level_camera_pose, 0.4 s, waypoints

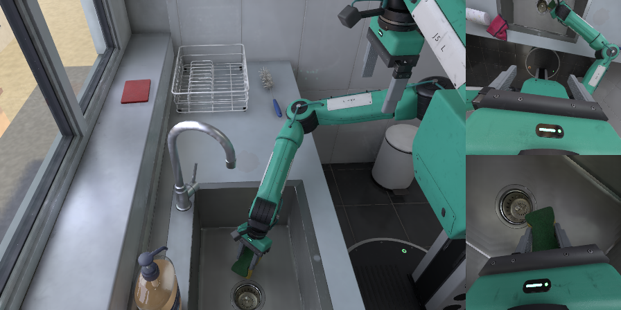R 24 1055 588, -26 93 -28, -73 0 68, 46. L 264 362 554, 0 100 0, -3 0 100, 110. Camera 1708, -1 69 72, 100 2 0
R506764397474593472427500568046 L566590389500600500497500600110

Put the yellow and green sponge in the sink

R506769397475593472427500568088
